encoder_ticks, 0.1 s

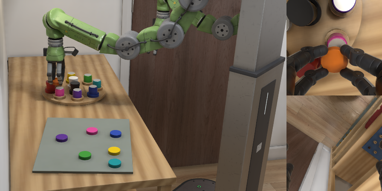R joints -17 -36 90 65 105 165 32, 410 -97 140, 0 0 -100, 0 100 0, 126, tips 18 -74 147, 18 74 147, -18 74 147, -18 -74 147. L joints 27 25 30 54 123 143 42, 553 438 87, -1 0 -100, -58 81 0, 16, tips 20 15 145, 18 -17 145, -18 -16 145, -18 17 145. Torso joints 679. Base. Camera -798 1706 802, 54 -75 -39, -80 -60 5
1855,1634,3073,2784,3241,3924,2410,126,18,-74,147,18,74,147,-18,74,147,-18,-74,147,2354,2337,2394,2667,3452,3678,2530,16,20,15,145,18,-17,145,-18,-16,145,-18,17,145,679,0,0,2048

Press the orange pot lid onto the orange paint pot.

1855,1634,3073,2783,3241,3924,2410,126,18,-74,147,18,74,147,-18,74,147,-18,-74,147,2294,2411,2322,2644,3496,3622,2621,2,18,-3,136,20,12,130,-16,13,130,-16,-13,130,679,0,0,2048
